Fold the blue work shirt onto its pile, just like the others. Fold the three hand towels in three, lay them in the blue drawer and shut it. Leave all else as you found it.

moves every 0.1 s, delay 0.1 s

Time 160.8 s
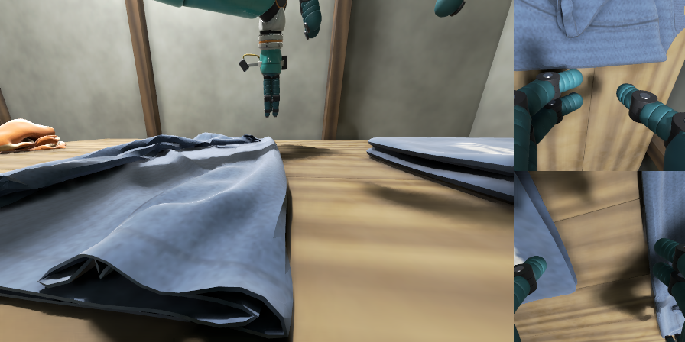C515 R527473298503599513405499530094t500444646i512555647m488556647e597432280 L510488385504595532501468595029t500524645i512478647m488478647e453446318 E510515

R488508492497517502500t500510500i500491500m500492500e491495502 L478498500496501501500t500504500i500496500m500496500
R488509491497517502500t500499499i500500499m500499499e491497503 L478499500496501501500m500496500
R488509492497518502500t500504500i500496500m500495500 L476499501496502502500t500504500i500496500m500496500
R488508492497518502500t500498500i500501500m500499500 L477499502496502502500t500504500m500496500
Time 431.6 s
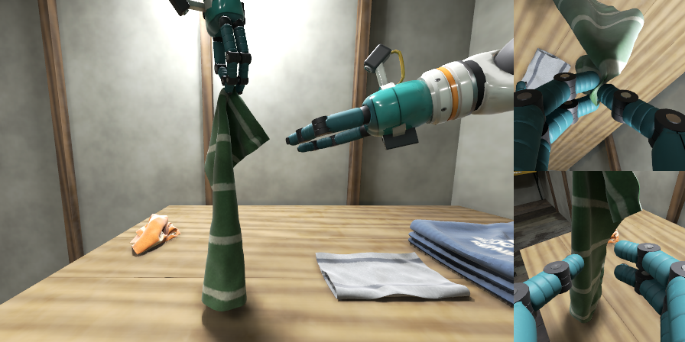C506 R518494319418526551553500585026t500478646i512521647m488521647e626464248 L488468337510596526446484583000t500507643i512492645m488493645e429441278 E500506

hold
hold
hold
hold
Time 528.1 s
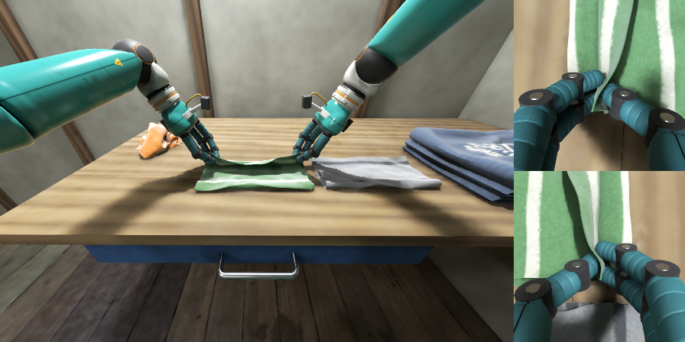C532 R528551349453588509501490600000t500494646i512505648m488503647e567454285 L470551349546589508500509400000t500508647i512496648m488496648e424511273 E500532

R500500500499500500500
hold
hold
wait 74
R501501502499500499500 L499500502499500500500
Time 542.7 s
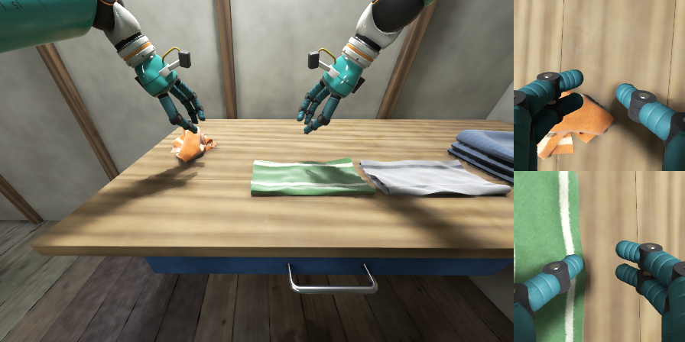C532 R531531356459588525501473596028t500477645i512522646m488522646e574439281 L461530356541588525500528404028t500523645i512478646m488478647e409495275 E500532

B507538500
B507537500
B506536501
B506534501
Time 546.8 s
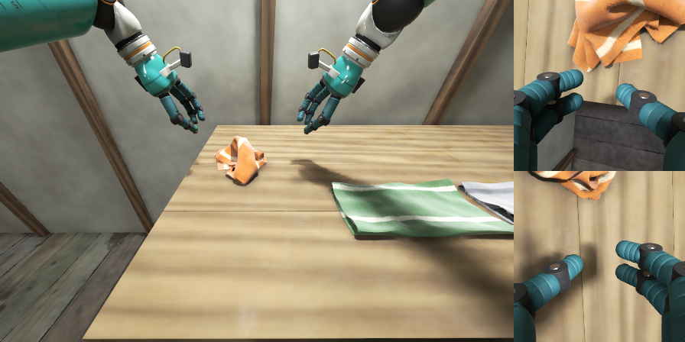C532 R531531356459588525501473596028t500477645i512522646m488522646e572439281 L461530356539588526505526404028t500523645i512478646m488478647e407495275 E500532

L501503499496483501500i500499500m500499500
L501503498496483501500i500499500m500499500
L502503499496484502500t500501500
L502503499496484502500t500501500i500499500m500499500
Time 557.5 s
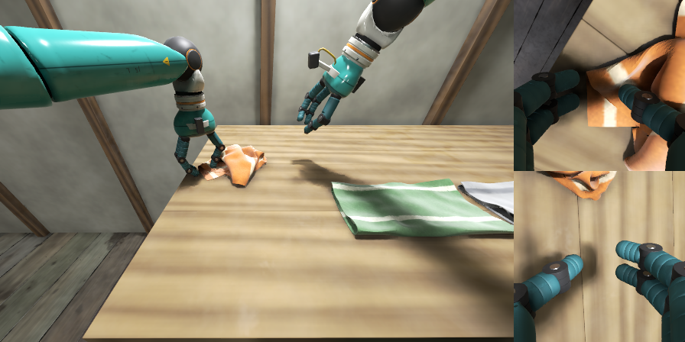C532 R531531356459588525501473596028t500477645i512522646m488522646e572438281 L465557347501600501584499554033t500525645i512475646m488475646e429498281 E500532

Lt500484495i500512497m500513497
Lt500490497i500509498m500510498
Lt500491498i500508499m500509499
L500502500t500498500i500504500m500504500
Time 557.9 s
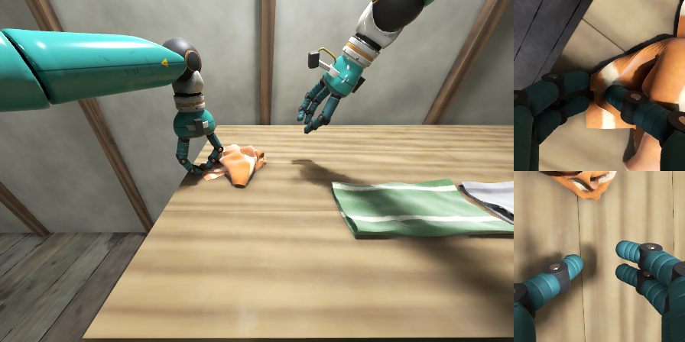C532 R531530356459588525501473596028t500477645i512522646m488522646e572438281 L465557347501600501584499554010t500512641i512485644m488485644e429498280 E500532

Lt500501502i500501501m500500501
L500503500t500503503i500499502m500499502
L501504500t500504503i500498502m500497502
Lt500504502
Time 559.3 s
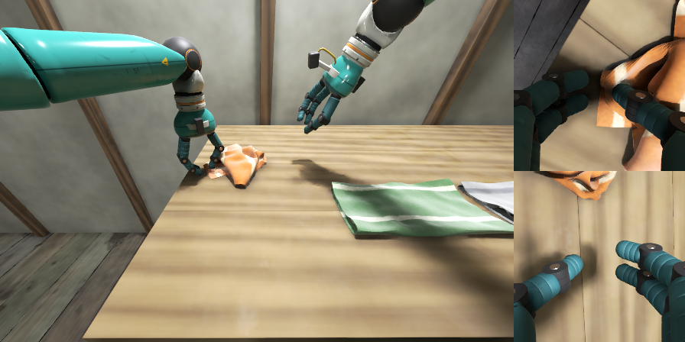C532 R531531356459588525501473596028t500477645i512522646m488522646e572438281 L465557347501600501584498554021t500520645i512482646m488482646e429498281 E500532

L499503499499499501500t500487495i500510497m500510497
L499503500499499501500t500485494i500512496m500512496
L500502500499500501500t500488495i500510497m500510497
L500501500t500492497i500507498m500507498
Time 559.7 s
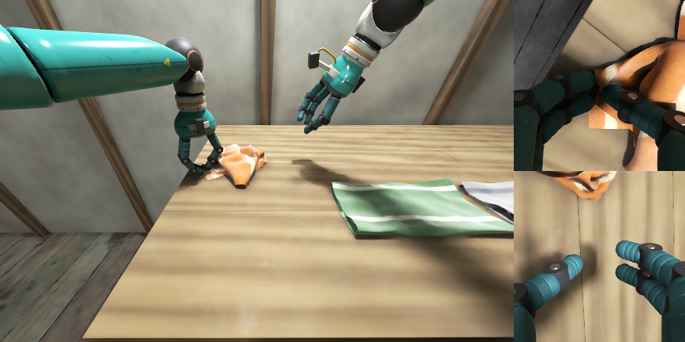C532 R531530356459588525501473596028t500477645i512522646m488522646e572438281 L465557347500600500584500555003t500509641i512490644m488490644e430498281 E500532

L500502500499500501500m500506499
Lt500493498i500506499
L500503500499500501500i500507498m500506498
L500504500t500492497m500506498
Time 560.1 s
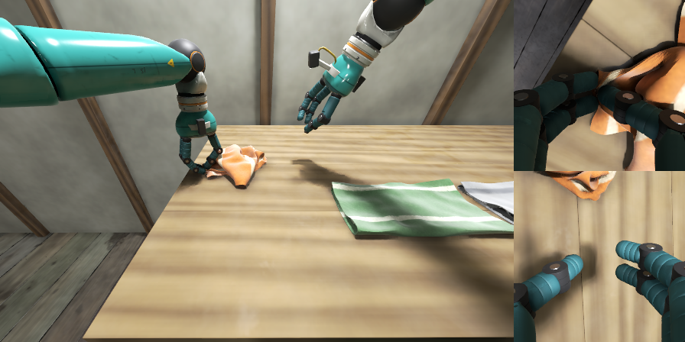C532 R531530356459588525501472596028t500477645i512522646m488522646e572438281 L465557347499600499584502555000t500507641i512491644m488492644e431497281 E500532

L500505500499500501500i500508498m500507498
Lt500492497
L500504499
Li500509497m500508497
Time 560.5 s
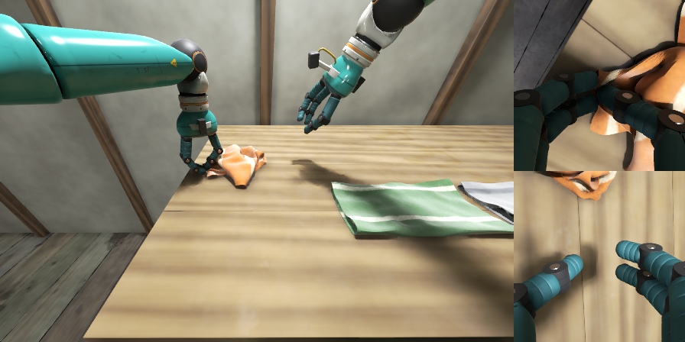C532 R531531356459588525501472596028t500477645i512522646m488522646e572439281 L465557347498600498584503555000t500507642i512491644m488492644e433496282 E500532

L500504500t500491496
hold
L500503500
hold
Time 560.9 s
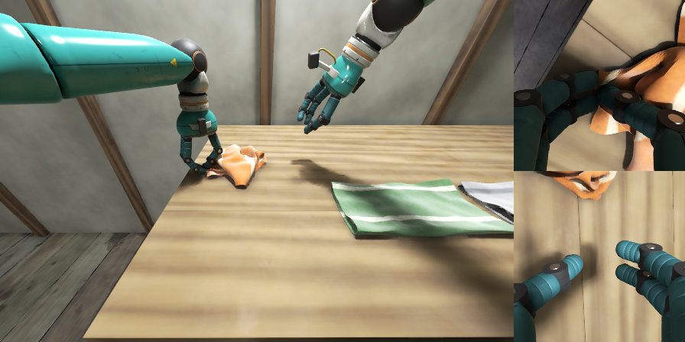C532 R531530356459588525501473596028t500477645i512522646m488522646e572438281 L465557347497600498584503555000t500507642i512491645m488492644e432496282 E500532

hold
L500503499500500501500
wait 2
R501498499500501502500 L500494500
R502495497500502504500 L500483500
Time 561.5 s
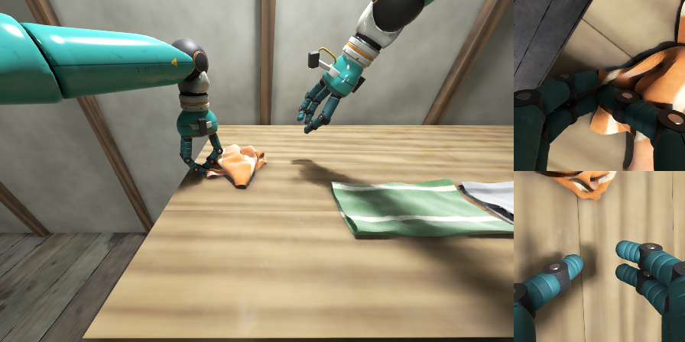C532 R531530356459588525501472596028t500477645i512522646m488522646e572438281 L465557347497600498584504555000t500507642i512491645m488492644e432496282 E500532

R502491494500504506500 L502471500t500490496m500508497
R503488492500505508500 L503464499
R503488489500505509500 L505461498501500499500i500509496
R503488488500505510500 L506462498502500498500t500490495i500510496m500509496
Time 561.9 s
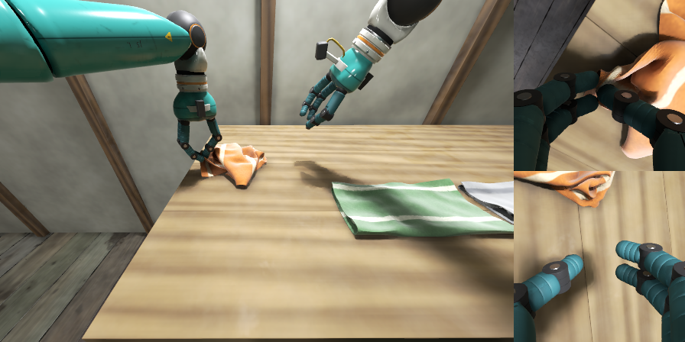C532 R532526354453584528508473596028t500477645i512522646m488522646e578435278 L466546347497600498584504555000t500507642i512492645m488492645e430492283 E500532

R502487486500505510500 L506463498503500499500m500510496
R503486485500505510500 L508462498503500499500
R502485483500505510500i500499500 L510462498503499499500
R502486482500506510500 L511462498502499499500e498475504
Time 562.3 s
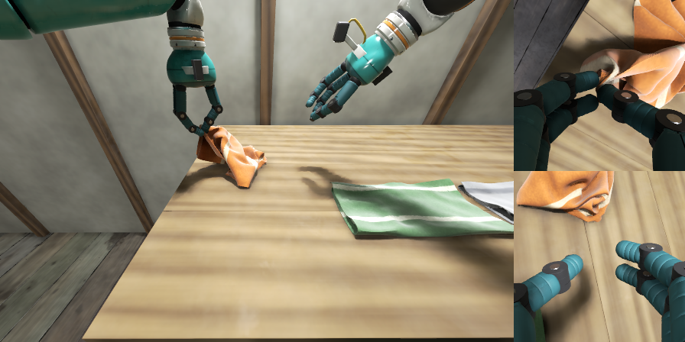C532 R533520348444576532520474595028t500477645i512522646m488522646e590432273 L469529346499600503584499555000t500507643i512492645m488492645e428486284 E500532

R501486483500506510500 L510462497502500499500e495468504
R501485483500505510500 L509462497503500499500e495467503
R500485482500505510500e523499483 L509463497503500498500e496467502
R499486482500505510500 L509463497503500498500t500489495e497467501
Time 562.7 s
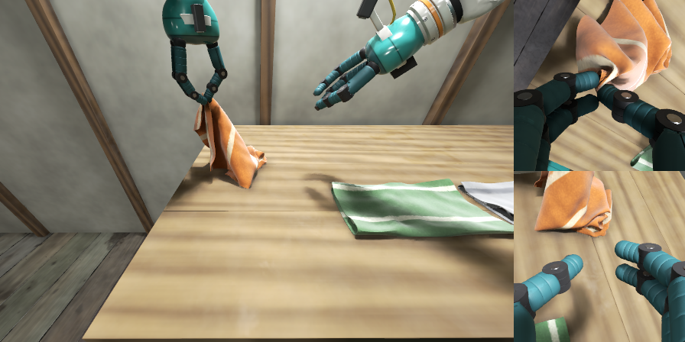C532 R533513340436567538532477592027t500477645i512521646m488522646e601431265 L473512345500600508583496555000t500507643i512492645m488492645e426473286 E500532

R499486481500505510500 L509462497503499499500e500468500
R498485480500505510500t500501500 L510463497503499499500e503473499
R498485480500505510500m500499500 L511463497503500498500i500511496e504472498
R498485481500505510500 L510462497503500498500e505472497
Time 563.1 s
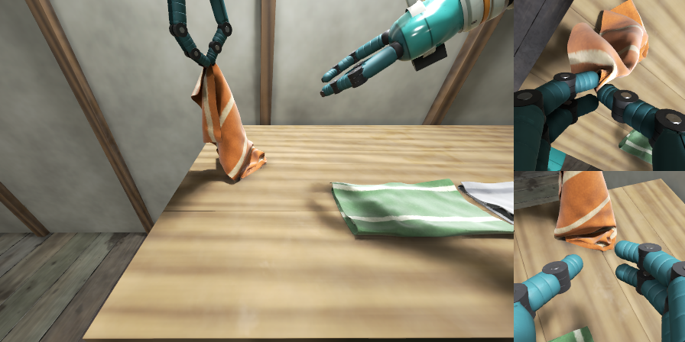C532 R533506332430557544542483589027t500477645i512521646m488522646e612433257 L478495344502599513583491556000t500507643i512491645m488492645e426460286 E500532

R498486482500505510500 L509462497503499499500
R498487482500505510500 L510463497503500499500m500510496e508475497
R498487484500505509500 L510462497504500498500e506472495
R497488486500505509500 L508461497504499498500e507474494
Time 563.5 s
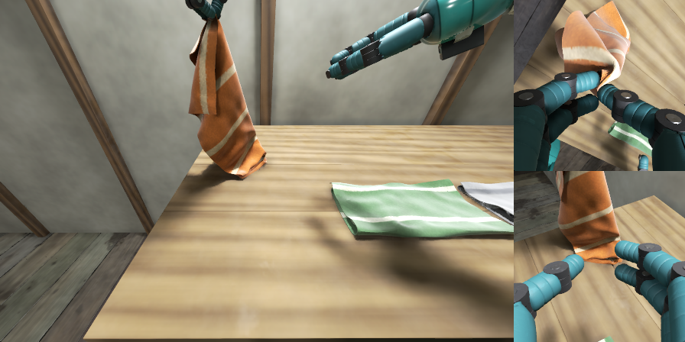C532 R531500324426546550551489585026t500478645i512521646m488521646e622439248 L482478342504598517582487555000t500507643i512492646m488492645e429448285 E500532

R496488487500504508500 L507461497504499499500e509477494
R497491488500503507500 L508463497504500499500t500489495m500510496
R496490489500503506500e512523489 L507462498504500498500
R496490490501503506500e511524490 L506462497504500498500e508473490
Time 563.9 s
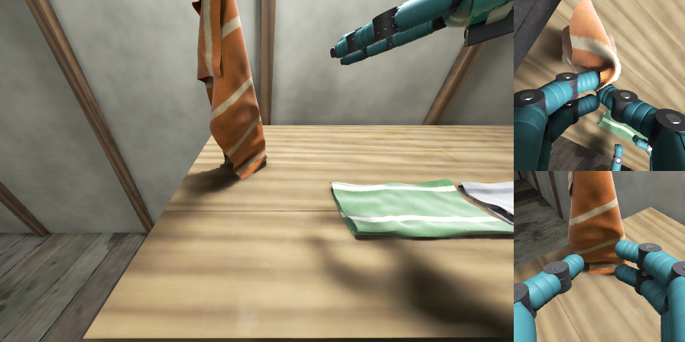C532 R530494318425537555558496582026t500478645i512521646m488521646e628447242 L486461341506597524582482555000t500506643i512493645m488493645e432437282 E500532

R497494492500503505500e507519493 L505471497504500499500i500511495
R498495496500502504500 L503479499t500488494
R498498499 L502490501
R499500500 L501498501501500500500m500510495
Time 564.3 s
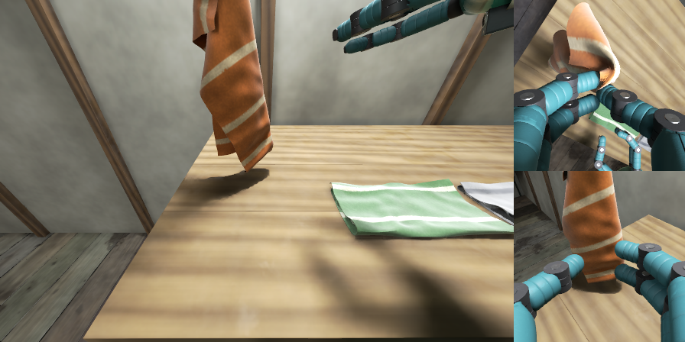C532 R529491315425531558561500579026t500478645i512521646m488521646e631455239 L488448340508595529581477554000t500506643i512493645m488493645e436429279 E500532

hold
hold
hold
hold
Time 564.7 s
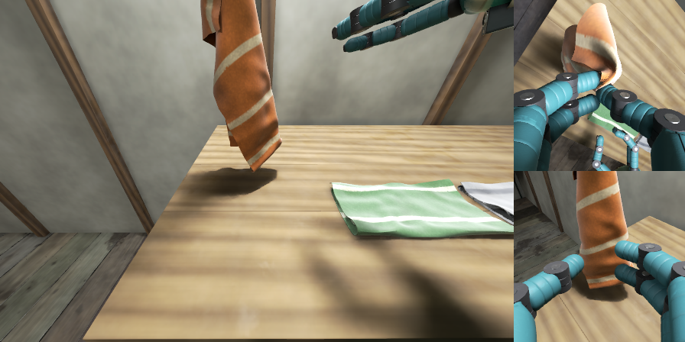C532 R528491315425531558561500579026t500478645i512521646m488521646e631455238 L488447340508595529581477554000t500506643i512493645m488493645e436428278 E500532

E500491
E500467
E500437
E500415
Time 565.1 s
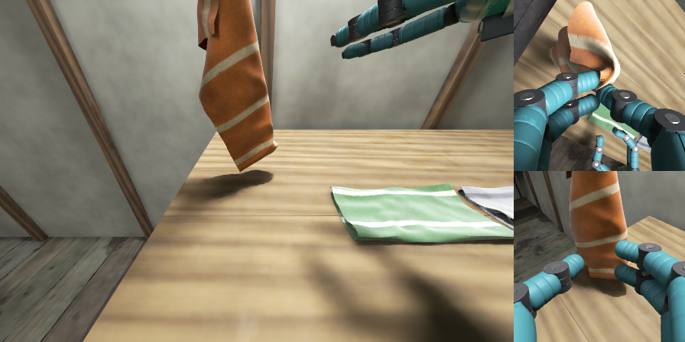C530 R528492315425531558561500579026t500478645i512521646m488521646e631456238 L488448340508595529581477554000t500506643i512493645m488493645e436429278 E500530

E500412
E500432
hold
hold
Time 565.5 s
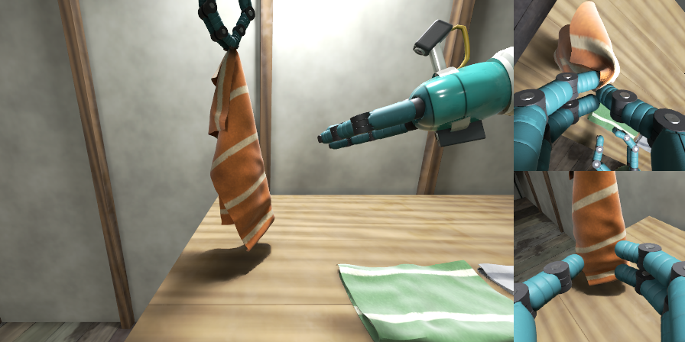C510 R528500314425531558561500579026t500478645i512521646m488521646e631464237 L488457339508595529581477554000t500506643i512493645m488493645e436438277 E500509

hold
hold
hold
hold
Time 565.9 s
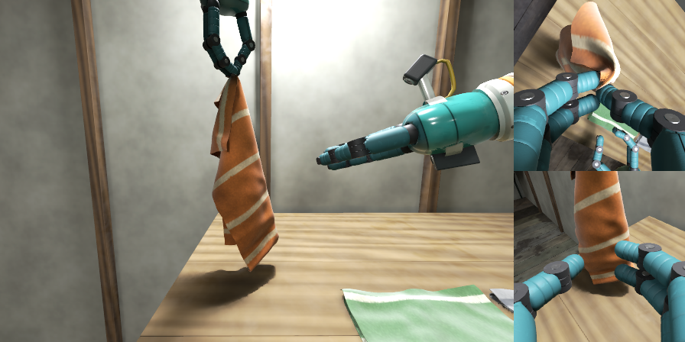C506 R528502314425531558561500579026t500478645i512521646m488521646e631466238 L488458339508595529581477554000t500506643i512493645m488493645e436439278 E500506

hold
hold
hold
hold
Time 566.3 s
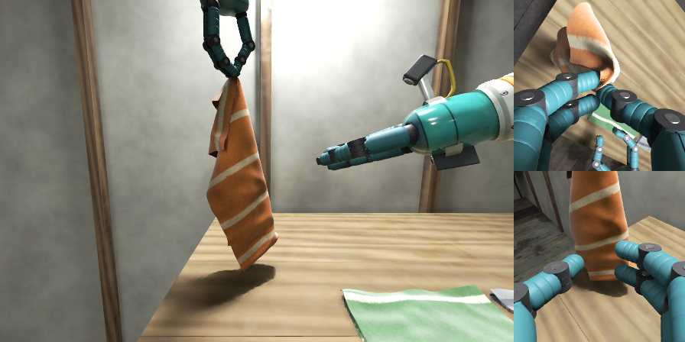C506 R528502314425531558561500579026t500478645i512521646m488521646e631466238 L488458339508595529581477554000t500506643i512493645m488493645e436439278 E500506

hold
hold
hold
hold
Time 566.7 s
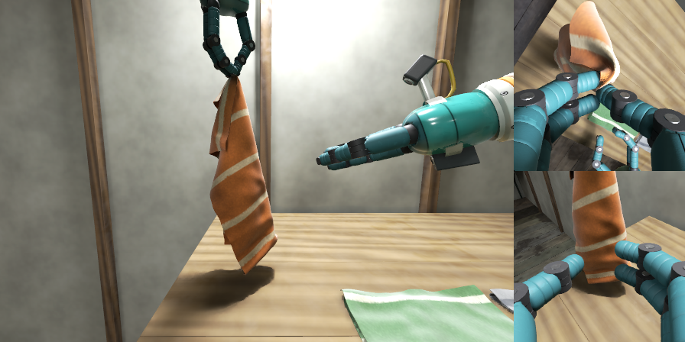C506 R528502314425531558561500579026t500478645i512521646m488521646e631466238 L488458339508595529581477554000t500506643i512493645m488493645e436439278 E500506

hold
hold
hold
hold
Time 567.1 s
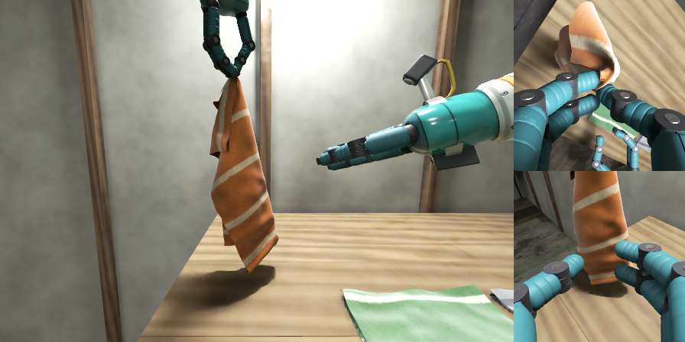C506 R528502314425531558561500579026t500478645i512521646m488521646e631466238 L488458339508595529581477554000t500506643i512493645m488493645e436439278 E500506

hold
hold
hold
hold
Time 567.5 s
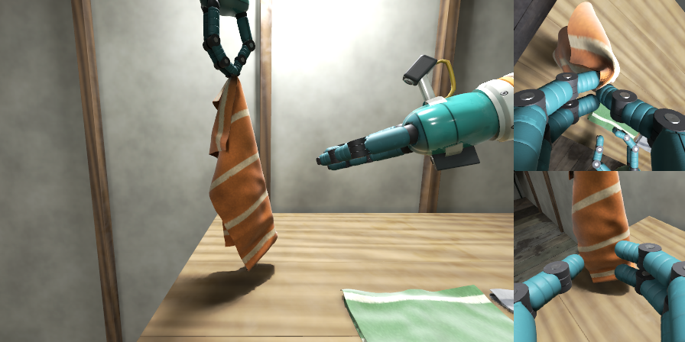C506 R528502314425531558561500579026t500478645i512521646m488521646e631466238 L488458339508595529581477554000t500506643i512493645m488493645e436439278 E500506

hold
hold
hold
hold
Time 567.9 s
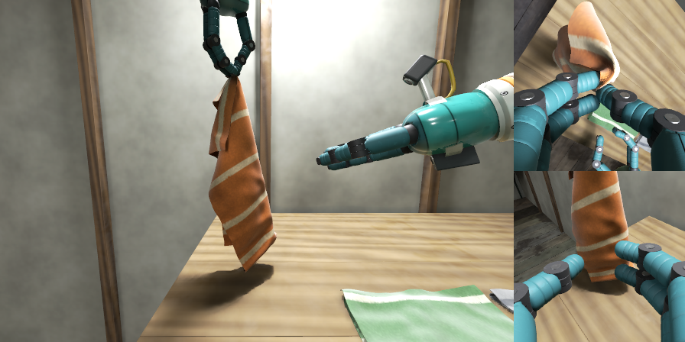C506 R528502314425531558561500579026t500478645i512521646m488521646e631466238 L488458339508595529581477554000t500506643i512493645m488493645e436439278 E500506

hold
hold
hold
hold
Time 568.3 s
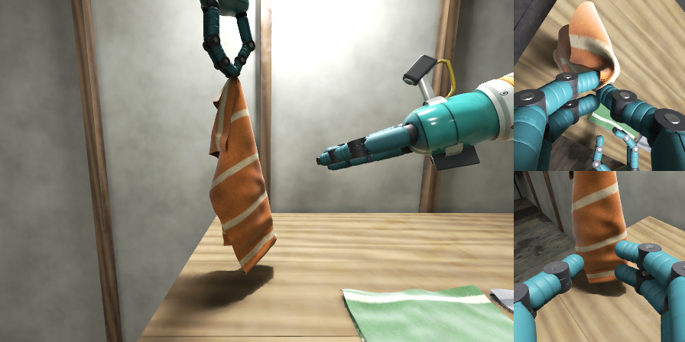C506 R528502314425531558561500579026t500478645i512521646m488521646e631466238 L488458339508595529581477554000t500506643i512493645m488493645e436439278 E500506

hold
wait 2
R492495502501498501500
R483490504501495501500
R474487506501492502500t500504499i500498500m500497500
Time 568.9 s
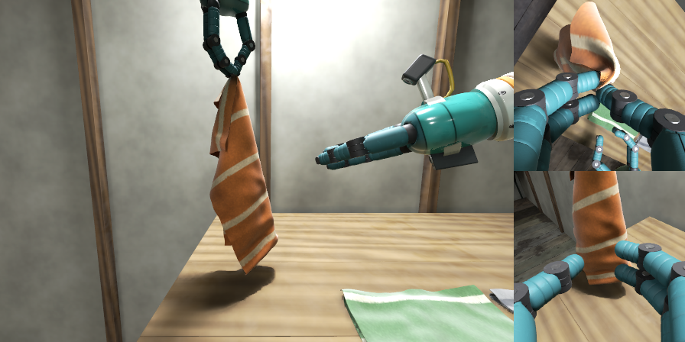C506 R527501314424530557560500580026t500478645i512521646m488521646e631466239 L488458339508595529581477554000t500506643i512493645m488493645e436439278 E500506

R469484507502491502500t500501500i500499500m500499500
R466482508502490503500t500503499i500498499m500498499
R467481507502490503500t500499500i500500501m500501500
R474485506501492502500
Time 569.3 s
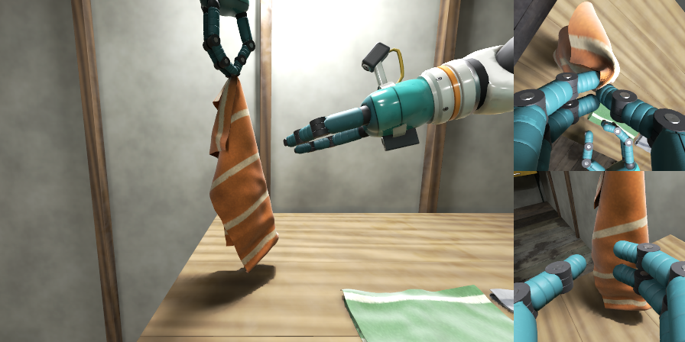C506 R514494317416526547549500587023t500480645i512520646m488519646e624461249 L488458339508595529581477554000t500506643i512493645m488493645e436439278 E500506

R483490504501495501500
R491495502500497501500t500499501
hold
R500500500500500500500
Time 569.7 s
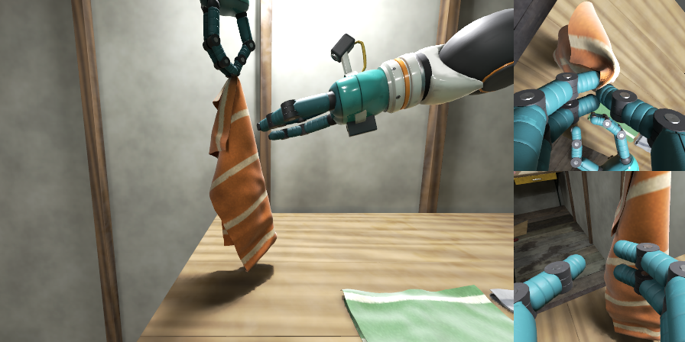C506 R505489319411524540541500591024t500479645i512520647m488520646e618456256 L488458339508595529581477554000t500506643i512493645m488493645e436439278 E500506

Ri500500499
hold
hold
hold
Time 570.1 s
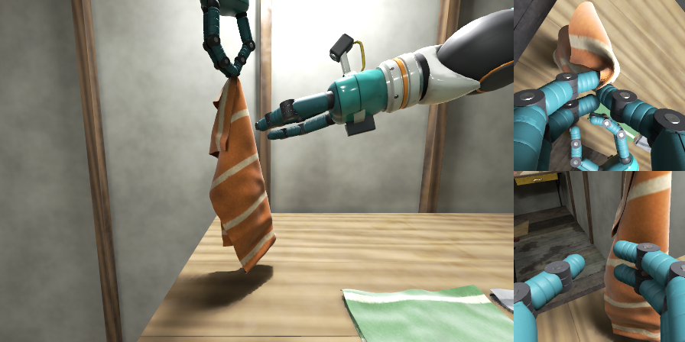C506 R505489319411524539541500591024t500478646i512520646m488520646e617456256 L488458339508595529581477554000t500506643i512493645m488493645e436439278 E500506

hold
hold
hold
hold
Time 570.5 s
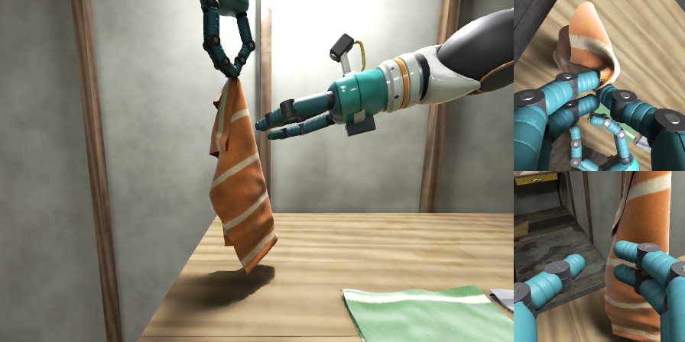C506 R505489319411524540541500591024t500478646i512520646m488520646e617456256 L488458339508595529581477554000t500506643i512493645m488493645e436439278 E500506

hold
hold
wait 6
R504503497501500501500 L500496499500501500500
R508506493501500503500 L499492497501504501500
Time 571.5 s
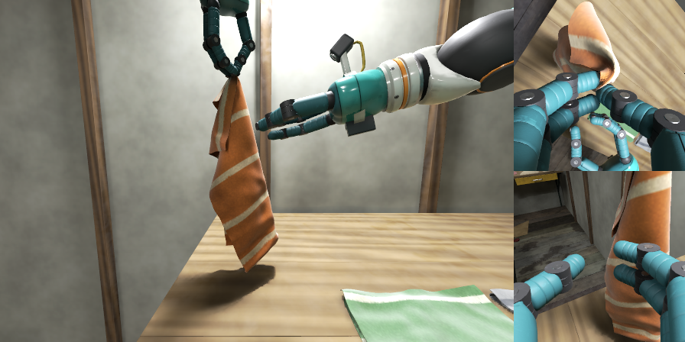C506 R505489319411524540541500591024t500478646i512520646m488520646e617456256 L488458339508595529581477554000t500506643i512493645m488493645e436439278 E500506

R511508489502501505500 L500487495503506502500
R513509487503501506500 L499484495504507502500
R514511486503501506500 L499483494504508502500
R513511487503500506500 L499483493504508503500
